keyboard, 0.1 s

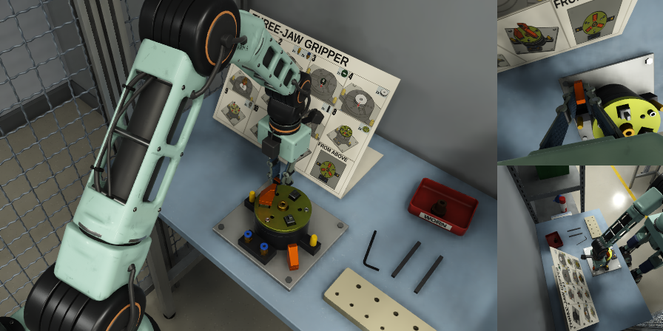R 75 821 691, 0 100 0, 73 0 -68, 17. Base. Camera 867, 0 74 67, 100 -1 0

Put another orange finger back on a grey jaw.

> r19 x17
